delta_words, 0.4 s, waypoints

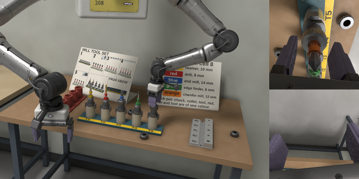R -231 496 781, 0 100 0, -100 0 -2, 94. L 135 576 1267, 0 100 0, -44 0 -90, 50. Base. Camera 736, 2 38 93, 100 -6 0

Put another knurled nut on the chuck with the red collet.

R right 0 L left 13 up 60 away 20 tipnear 1 ccw 21 tipright 3 open 14 B500500500
